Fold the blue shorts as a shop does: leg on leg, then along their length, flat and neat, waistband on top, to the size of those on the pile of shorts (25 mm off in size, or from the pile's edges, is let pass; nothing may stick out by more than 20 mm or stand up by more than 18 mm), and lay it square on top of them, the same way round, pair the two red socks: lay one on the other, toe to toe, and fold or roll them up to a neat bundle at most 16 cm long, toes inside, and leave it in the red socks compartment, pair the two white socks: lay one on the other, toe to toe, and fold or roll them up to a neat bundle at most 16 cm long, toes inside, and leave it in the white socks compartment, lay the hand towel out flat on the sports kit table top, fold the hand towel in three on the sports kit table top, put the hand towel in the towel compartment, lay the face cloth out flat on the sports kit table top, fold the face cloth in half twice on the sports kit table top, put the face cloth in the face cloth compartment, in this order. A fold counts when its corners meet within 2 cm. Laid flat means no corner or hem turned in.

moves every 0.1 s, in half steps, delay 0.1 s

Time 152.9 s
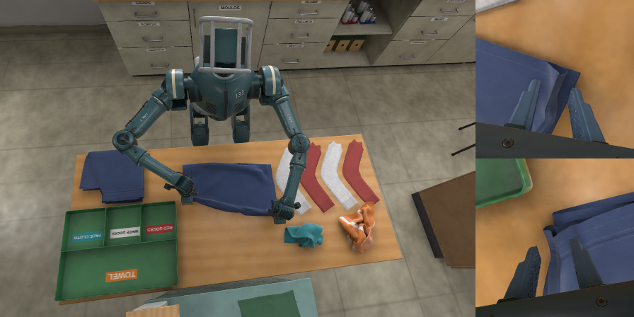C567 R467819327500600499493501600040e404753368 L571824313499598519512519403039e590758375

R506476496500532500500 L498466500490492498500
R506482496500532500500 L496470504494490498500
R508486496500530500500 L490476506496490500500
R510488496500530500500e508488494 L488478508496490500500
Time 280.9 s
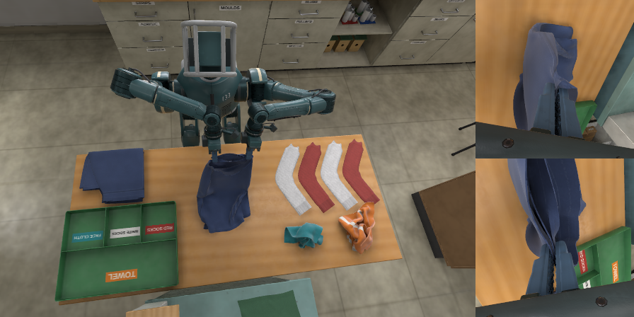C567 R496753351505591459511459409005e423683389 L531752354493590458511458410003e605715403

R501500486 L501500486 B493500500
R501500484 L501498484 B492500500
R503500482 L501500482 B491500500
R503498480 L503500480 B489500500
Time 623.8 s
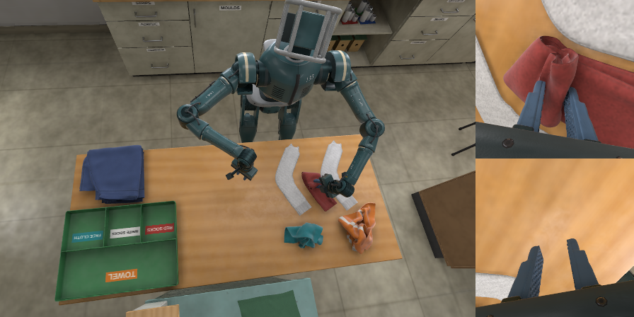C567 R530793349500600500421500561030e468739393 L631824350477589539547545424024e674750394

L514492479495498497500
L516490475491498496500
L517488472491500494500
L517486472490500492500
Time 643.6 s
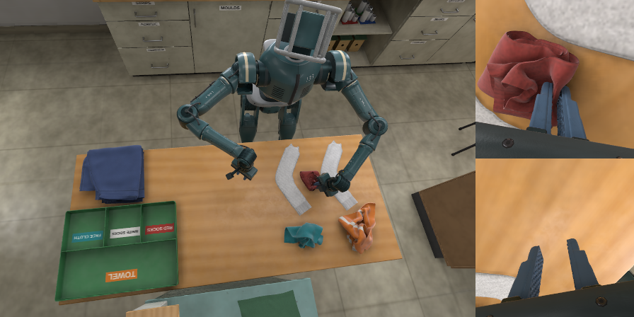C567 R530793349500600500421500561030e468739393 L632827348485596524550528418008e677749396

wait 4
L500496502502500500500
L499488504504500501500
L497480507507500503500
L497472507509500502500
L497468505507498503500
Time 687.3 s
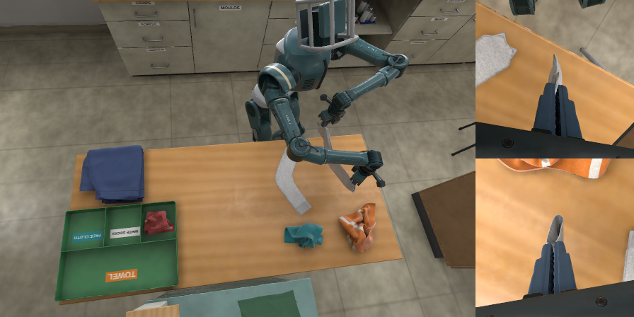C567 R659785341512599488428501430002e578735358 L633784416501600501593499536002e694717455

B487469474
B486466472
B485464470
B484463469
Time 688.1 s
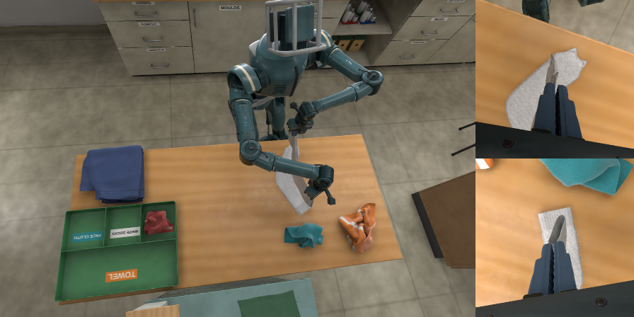C567 R605785323511599487418501443002e528735353 L592784401502600501598498520002e659717430

B489474478
B492479482
B494484487
B496490492
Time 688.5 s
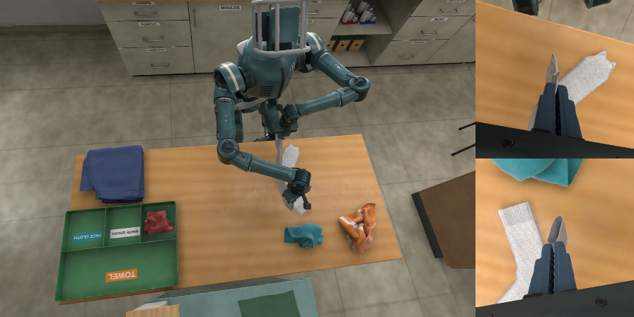C567 R583785318510599486414501449002e508735353 L575784397502600501599498513002e644717421

R502500500500500502500
R502500500
hold
hold
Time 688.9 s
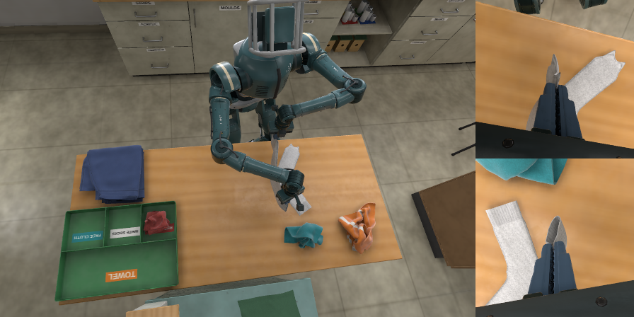C567 R578785317509599486413501450002e504735353 L571784396502600501599498512002e640717420

hold
hold
hold
hold
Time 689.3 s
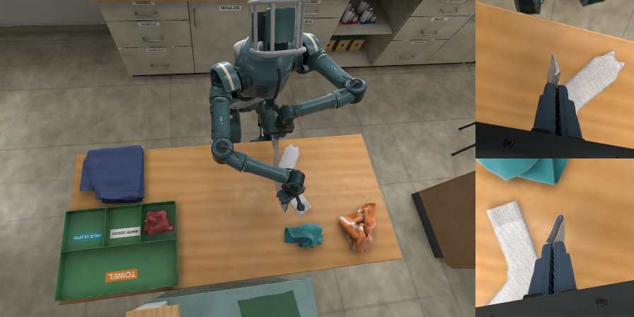C567 R579785317509599486413500450002e505735353 L571784396502600501599498512002e640717420

hold
hold
hold
hold
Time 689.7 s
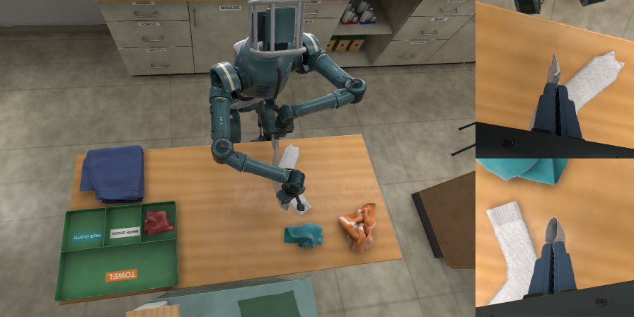C567 R579785317509599486413500450002e505735353 L571784396502600501599498512002e640717420

hold
hold
hold
hold
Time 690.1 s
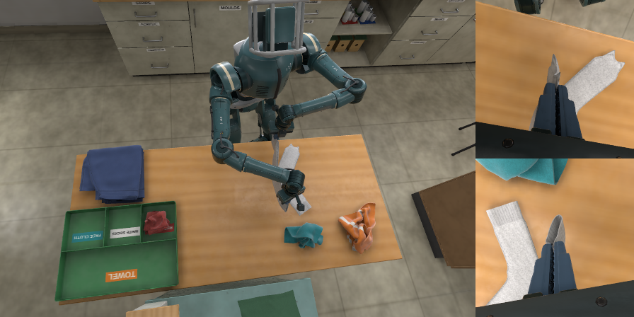C567 R579785317509599486413500450002e505735353 L571784396502600501599498512002e640717420

hold
hold
hold
hold
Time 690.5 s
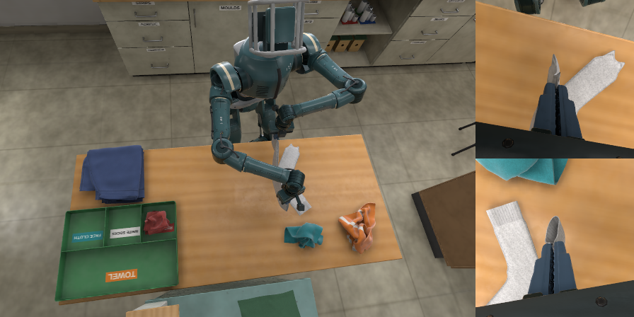C567 R579785317509599486413500450002e505735353 L571784396502600501599498512002e640717420

hold
hold
hold
hold
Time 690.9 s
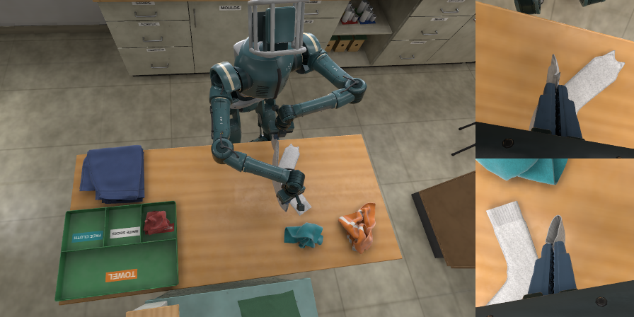C567 R579785317509599486413500450002e505735353 L571784396502600501599498512002e640717420

hold
hold
Re502510500
Re502516500
Re504524501
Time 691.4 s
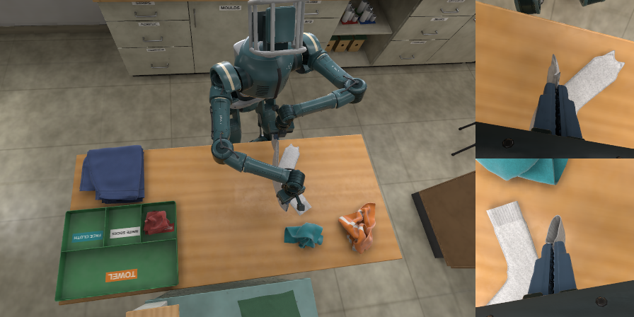C567 R579785317509599486413501450002e505736353 L571784396502600501599498512002e640717420

R502506500498500500500 L502504500
R508514502495500497500 L506514499
R512526500491500496500 L510528500500500502500
R516538501487500495500 L514536501499500504500
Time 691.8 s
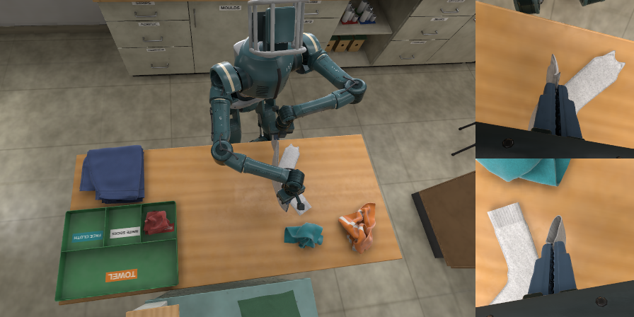C567 R580787317510598483413500450002e505739354 L572787396501600501599499512002e641718420

R520542502484500497500 L518540502499500506500
R524542505484500499500 L522540502498500508500
R528536504486500499500 L528536504498500510500
R532530504487500502500 L536534505498500512500
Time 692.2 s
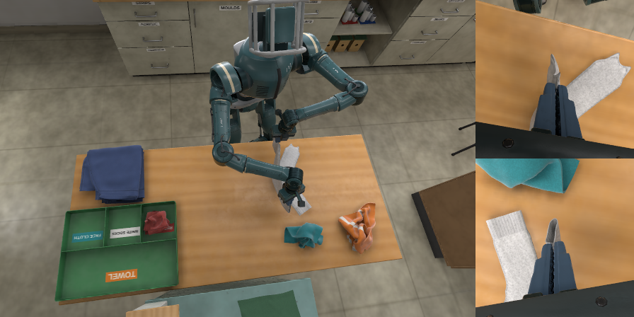C567 R584796318512595473414496450002e505743354 L576795397497600500599503512002e646723422

R535528507487500503500 L538532506498500512500
R540524506487500505500 L538526506498500512500
R540526504489500504500 L536526505498502510500
R542526506491500504500 L536530505500500510500
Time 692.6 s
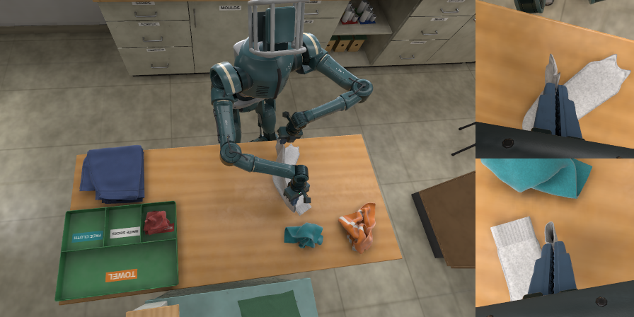C567 R592802319509593464414489450002e513746355 L584801398488599499599512512002e655728429

R540530506491498504500 L536532505500500510500
R536532503491498504500 L535530507498500510500
R532534502491500504500 L535530509498500510500
R532532502491500504500 L536530505498500510500
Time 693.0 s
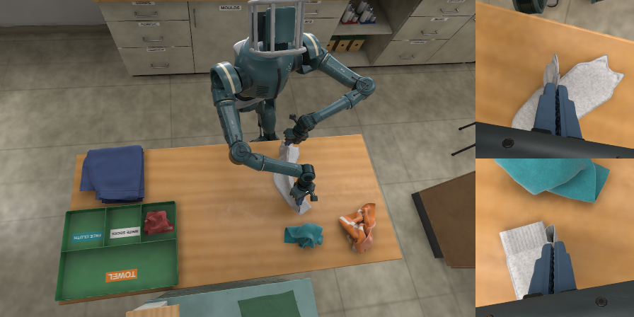C567 R600809320507591459415484451002e522748357 L592808399481598498597519512002e663734437

R534532503491500504500 L538530504498500510500
R532532502493500507500 L538530502498500512500
R532532504494500507500 L536530503500500512500
R534530503494498507500 L534532503500500512500
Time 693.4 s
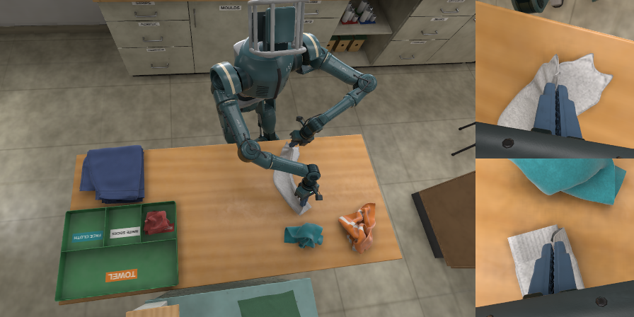C567 R607816320503589454415477452002e533751362 L600814400473596497595527511002e669739446

R536530503494498507500 L534532503498500512500
R536532503494500509500 L536532505498500512500
R534530503494500509500 L534530505498500512500
R530526504494500507500 L528526502498500510500e507512524
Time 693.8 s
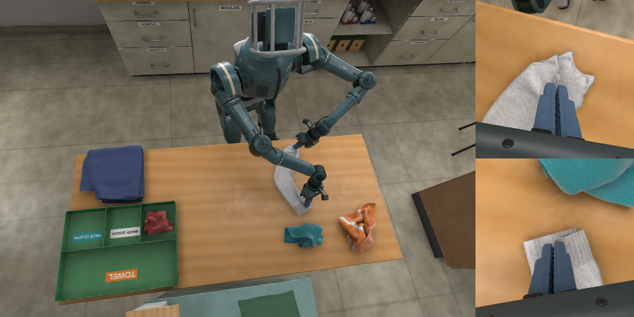C567 R614823321498587451417471452002e545755370 L607821401464593496593536511002e673743454

R526524503497500505500 L522522500500500508500e505506515
R520518504497500504500 L520520502499500506500
R511512506 L516516503499500504500
R504504503498500502500
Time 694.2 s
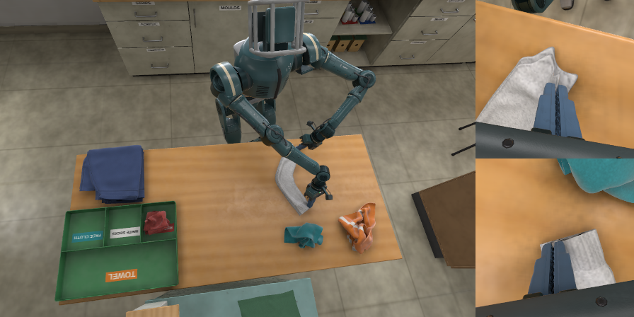C567 R619827322495586449418467453002e560757385 L612826401459591495591541511002e675746459

hold
hold
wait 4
L502500500
hold
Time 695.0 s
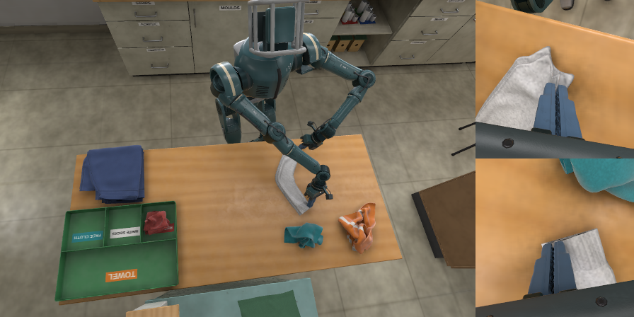C567 R619827322494585448419466453002e562757388 L612826401459591495591541511002e675746460

hold
hold
R500500500500500500520 L500500500500500500520
hold
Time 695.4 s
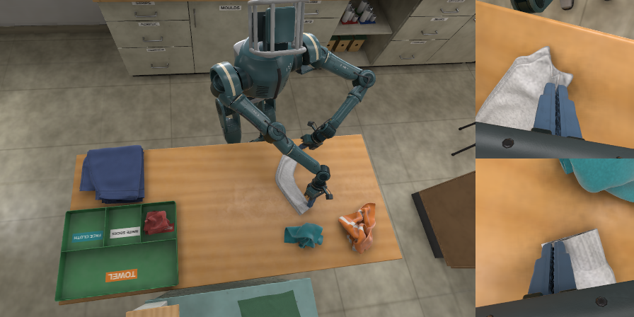C567 R619827322494585448419466453003e562757388 L613826401459591495591541511002e675746460

hold
hold
hold
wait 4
R502498502
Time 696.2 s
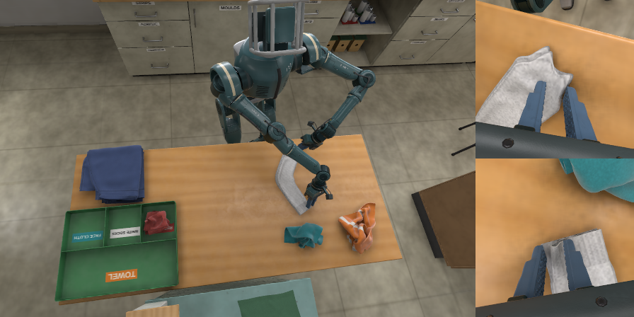C567 R619827322494585448419466453022e562757388 L613826401459591495591541511022e675746460

R506494509 L510498502
R511490517 L520494502
R511480518505500495500 L526484501501500494500
R508466520510500490500 L527476499503500486500
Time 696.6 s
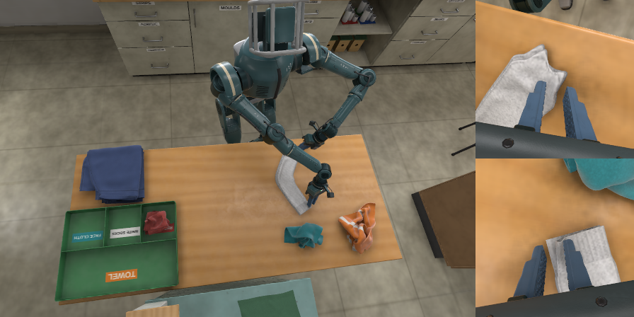C567 R621826324495585448418466453022e561757386 L615826402460591495591541511022e675746461

R500458518515502489500 L519470498504500480500
R500458520517502489500 L509466496502500478500
R496458520518502491500 L503464495502500478500
R491458516518502493500 L496464491504500480500
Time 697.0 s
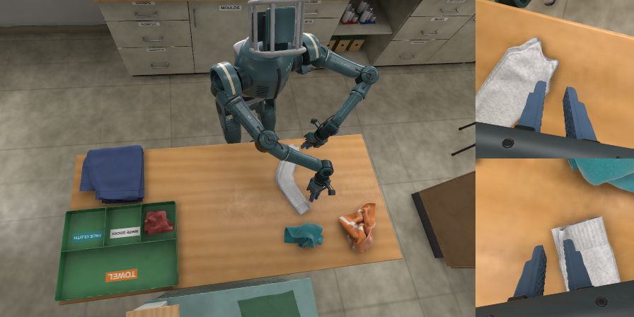C567 R622817329501590457416478451022e552753375 L619819401473596497595527511022e675740460

R482460517519504496500 L488464487504500480500
R478462516519504498500 L485464485502500480500
R479470514517502497500 L484472487501500484500
R483480511511500498500 L486482491502500490500
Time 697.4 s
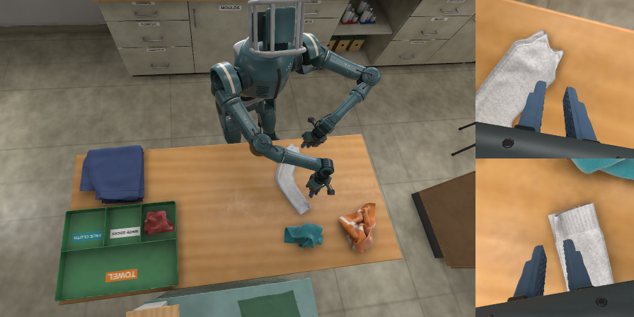C567 R618809332503595470414487451022e545749368 L616811398487599499598513512022e673734452

R491490506506500499500 L493490494
hold
L500500500500500500500
hold
hold
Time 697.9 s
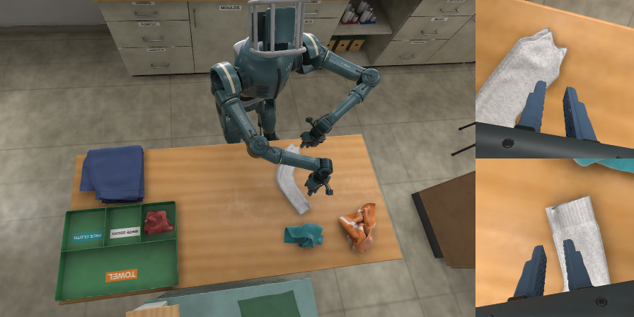C567 R616807333504596474414490450022e541748366 L615809397490599500599510512022e671732449

hold
hold
R502502500
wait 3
L502500502
L504500503 B500500498
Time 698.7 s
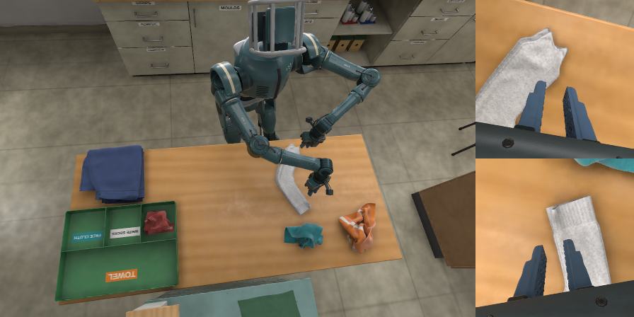C567 R617807333504596474414490450022e542748366 L615809397490599500599510512022e671732448

L507500506500498500500 B500499496
L510500510 B501498493
L512500513500496500500 B501497491
L515500515500496500500 B501496489
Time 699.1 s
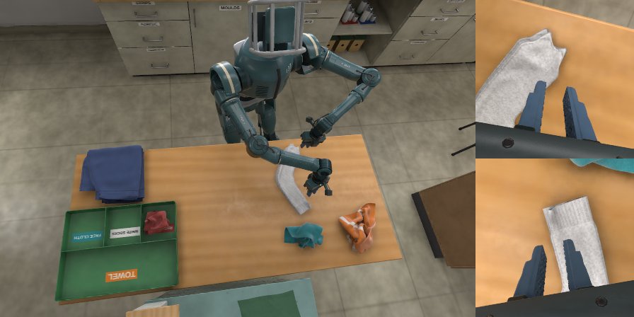C567 R615807332504596473413490451022e540748366 L615809398490599500599510512022e671732449

L521500518500494500500 B501496487
L523500520500494500500 B501495485
L525500522500492500500 B501495483
L526500526500492500500e517492537 B501494482
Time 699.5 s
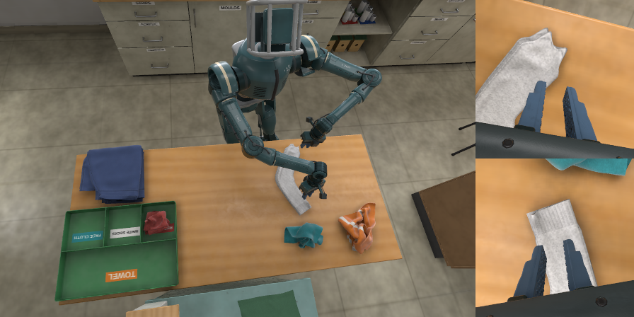C567 R608807329503596473412490454022e535748365 L615809397490599499599510512022e672732448

Re502502500 L528500528500492500500 B501494481
L530502530500492500500 B501493479
L533502532502492498500e515496542 B501493478
L533498531500492498500 B502493477
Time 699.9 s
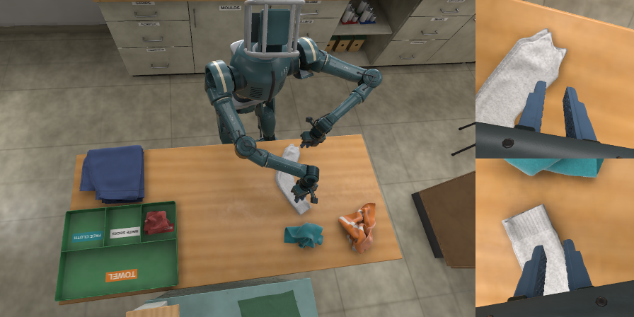C567 R598807324501596473409490459022e527748364 L615810398490599499599510512022e672733448

L534500533500490500500 B502493476
L536500536500490500500 B502492475
L537500536500490500500 B501492476
L535500535500490500500 B501492476
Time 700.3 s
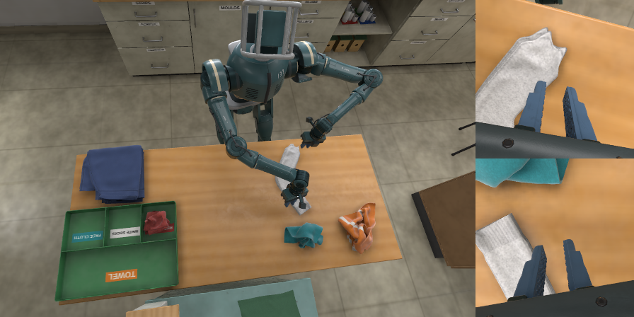C567 R585807318499596473407490466022e517748363 L615809397490599499599510512022e672732447

L534500534502490500500 B501492476
L534500532502492500500 B502493476
L535500531500492500500 B502493476
L533500530500492500500 B502493478
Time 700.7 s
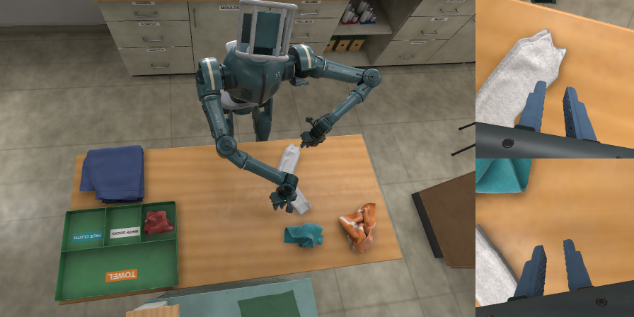C567 R572807314498596473404490473022e507748364 L615809398490599500599510512022e671732449

L530500530500492500500 B501493479
L528500528500492500500 B501494480
L527500528500492500500 B501494481
L525500525500492500500 B501495483
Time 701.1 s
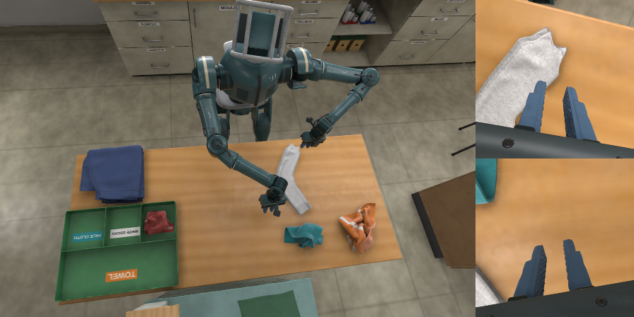C567 R559807311496596474403490479022e498748365 L615809397490599499599510512022e670733451

L523502521500494500500 B501495485
L519502518500496500500 B501496487
L516500516502496500500 B501496489
L512500512 B501497491
